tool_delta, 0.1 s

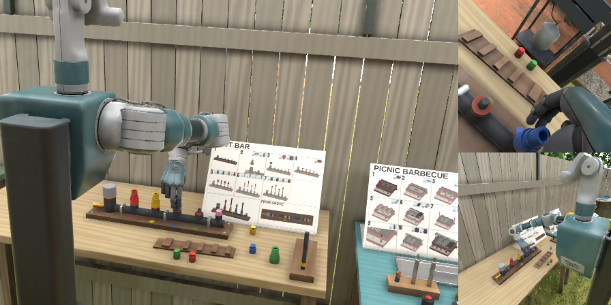R -146 657 1465, -1 100 0, -6 0 -100, 36, tips 15 21 124, 24 73 125, 7 73 125, -10 40 66, -21 39 60. Base. Camera 745, 2 30 95, 100 -5 0

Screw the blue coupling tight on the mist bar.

R501500501500501499500t500500500l500500500 B500500500
